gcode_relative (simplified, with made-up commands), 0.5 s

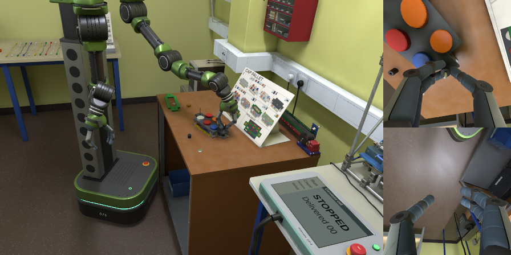R 206 -467 75, 16 0 -99, 55 83 9, 50, tips 0 -34 146, 12 33 146, -12 33 146. L 703 -123 67, -8 -2 -100, 100 0 -8, 8, tips 0 13 144, 12 -11 146, -12 -12 146. Base. Camera 835 -1460 826, -19 84 -50, 97 24 4

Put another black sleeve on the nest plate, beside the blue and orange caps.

T2 G91 G1 X-0.4 Y-0.1 Z-3.4 A0.0 B0.0 C0.0 S0.0
T2 M100 (thumb) 0.0 2.3 0.2
T2 M100 (index) 0.0 -1.1 1.0
